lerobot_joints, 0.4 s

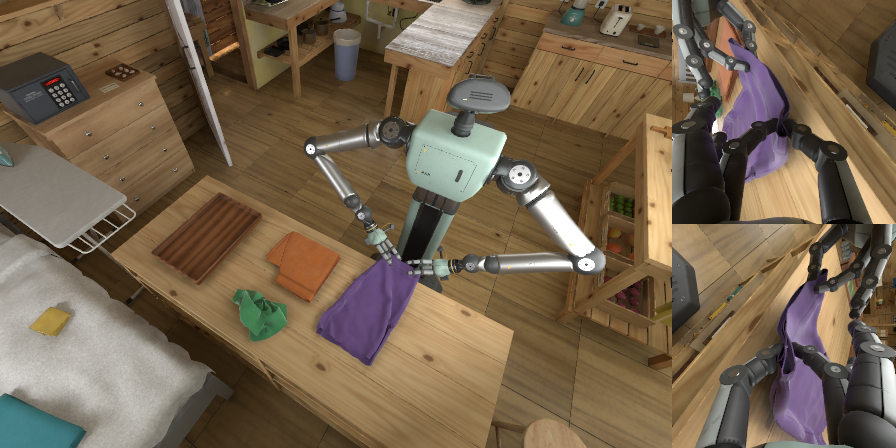R joints 44 66 -105 128 0 -13 55, 318 -65 85, 26 75 -61, 45 46 76, 2, tips 0 -8 145, 23 78 145, 0 12 147, -23 85 143. L joints 53 66 -116 128 5 -11 56, 315 76 83, 26 -75 -61, -45 46 -76, 0, tips 0 7 146, 23 -77 145, 0 -11 148, -23 -77 145. Torso joints 849. Base. Camera 1086 86 1312, -53 -30 -80, -51 86 2
{"right_j1.pos": 43.7, "right_j2.pos": 65.5, "right_j3.pos": -105.0, "right_j4.pos": 127.8, "right_j5.pos": 0.3, "right_j6.pos": -12.5, "right_j7.pos": 55.0, "right_grip.pos": 1, "right_thumb_x.pos": 0.0, "right_thumb_y.pos": -7.6, "right_thumb_z.pos": 145.4, "right_index_x.pos": 23.0, "right_index_y.pos": 78.0, "right_index_z.pos": 145.2, "right_middle_x.pos": 0.0, "right_middle_y.pos": 11.9, "right_middle_z.pos": 147.5, "right_ring_x.pos": -23.0, "right_ring_y.pos": 84.5, "right_ring_z.pos": 142.8, "left_j1.pos": 52.6, "left_j2.pos": 65.7, "left_j3.pos": -116.4, "left_j4.pos": 127.8, "left_j5.pos": 4.7, "left_j6.pos": -11.3, "left_j7.pos": 55.7, "left_grip.pos": 0, "left_thumb_x.pos": 0.0, "left_thumb_y.pos": 7.4, "left_thumb_z.pos": 145.9, "left_index_x.pos": 23.0, "left_index_y.pos": -77.4, "left_index_z.pos": 145.0, "left_middle_x.pos": 0.0, "left_middle_y.pos": -10.8, "left_middle_z.pos": 148.2, "left_ring_x.pos": -23.0, "left_ring_y.pos": -77.4, "left_ring_z.pos": 145.5, "t1.pos": 849.0, "forward.pos": 0.0, "left.pos": 0.0, "turn_left.pos": 0.0}

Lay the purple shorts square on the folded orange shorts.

{"right_j1.pos": 47.8, "right_j2.pos": 67.5, "right_j3.pos": -100.9, "right_j4.pos": 132.4, "right_j5.pos": -6.4, "right_j6.pos": -16.2, "right_j7.pos": 73.6, "right_grip.pos": 0, "right_thumb_x.pos": 0.0, "right_thumb_y.pos": 15.3, "right_thumb_z.pos": 132.5, "right_index_x.pos": 23.0, "right_index_y.pos": 77.9, "right_index_z.pos": 145.3, "right_middle_x.pos": 0.0, "right_middle_y.pos": -24.2, "right_middle_z.pos": 125.9, "right_ring_x.pos": -23.0, "right_ring_y.pos": 89.5, "right_ring_z.pos": 139.3, "left_j1.pos": 56.8, "left_j2.pos": 68.4, "left_j3.pos": -112.4, "left_j4.pos": 132.6, "left_j5.pos": -2.0, "left_j6.pos": -14.2, "left_j7.pos": 73.6, "left_grip.pos": 0, "left_thumb_x.pos": 0.0, "left_thumb_y.pos": -17.8, "left_thumb_z.pos": 131.3, "left_index_x.pos": 23.0, "left_index_y.pos": -78.3, "left_index_z.pos": 145.1, "left_middle_x.pos": 0.0, "left_middle_y.pos": 26.8, "left_middle_z.pos": 124.5, "left_ring_x.pos": -23.0, "left_ring_y.pos": -77.3, "left_ring_z.pos": 145.5, "t1.pos": 849.0, "forward.pos": 0.0, "left.pos": 0.1, "turn_left.pos": 0.0}
